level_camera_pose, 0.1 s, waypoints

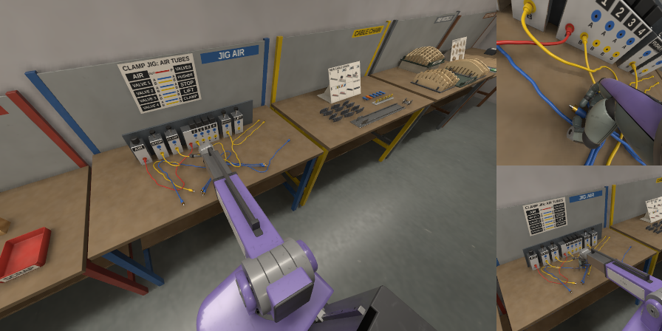R -251 839 783, -6 99 -12, -5 12 99, 7, tips 18 29 104, 18 66 105, 6 37 86, -9 31 79, -18 32 71. Base. Camera 838, 0 73 68, 100 0 0
R437710446494599488495512599007t500500500i500500500m500500500r500500500l500500500 B500500500

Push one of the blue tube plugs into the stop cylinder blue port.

R439711446494599488495512599000t500505500i501494499l500500501
